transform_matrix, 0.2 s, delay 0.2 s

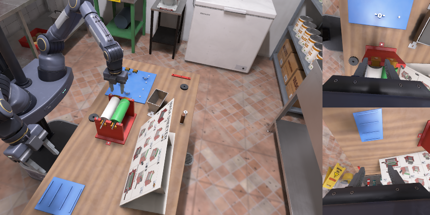R 508 -441 276, 42 0 -91, 0 100 0, 61. L 522 60 161, 0 0 -100, 100 7 0, 44. Base. Camera 908 -680 933, -13 67 -73, 96 27 8
right matrix: -0.907 0.001 0.421 0.508 0.000 1.000 -0.001 -0.441 -0.421 -0.001 -0.907 0.276; gripper: 0.061
left matrix: -0.069 0.998 0.004 0.522 0.998 0.069 0.000 0.060 0.000 0.004 -1.000 0.161; gripper: 0.044
base: 0.000 0.000 0.000

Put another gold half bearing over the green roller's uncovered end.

right matrix: -0.907 0.001 0.421 0.508 0.000 1.000 -0.002 -0.441 -0.421 -0.001 -0.907 0.276
left matrix: -0.307 0.952 0.001 0.518 0.952 0.307 0.001 0.086 0.000 0.001 -1.000 0.167; gripper: 0.045
